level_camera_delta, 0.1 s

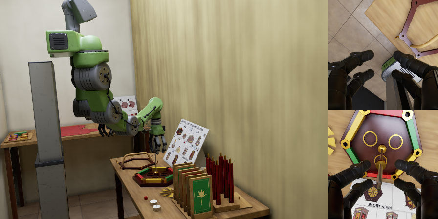R -63 481 1775, 0 100 -1, -51 0 86, 37, tips 19 -27 146, 18 26 146, -18 26 147, -18 -26 147. L -396 442 2102, 0 100 -1, 89 0 -45, 30, tips 18 23 147, 18 -23 147, -18 -23 147, -18 23 147. Base. Camera 642, -1 14 99, 100 6 0

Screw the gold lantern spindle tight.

R494500506500445500501t500500500i500500501m500500500r500500500 L500500500500500500501t500500500i500500500m500500500r500500500 B500500500
